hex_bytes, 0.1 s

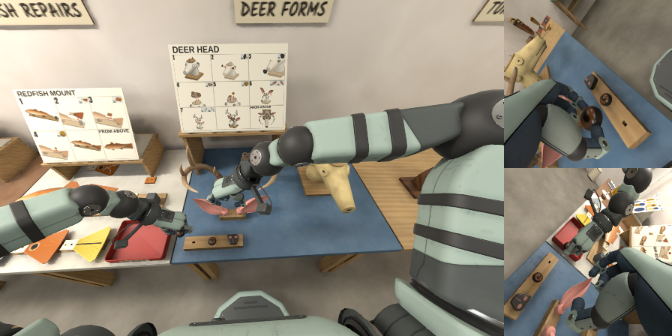R -65 415 230, 1 100 0, -100 1 7, 22, tips 13 15 90, 14 63 91, 5 37 61, -9 34 55. L -235 561 211, 0 100 0, -100 0 -6, 16, tips 15 -20 90, 14 -59 91, 5 -38 54, -9 -36 48. Base. Head -3 48. Camera 686, 0 75 66, 100 0 0

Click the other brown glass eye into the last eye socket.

8198648878068077D8B1A8008008008038007F28008008007F38008087FC82D7BA800800800FD5800800800800800800800800800800800800800800800800800
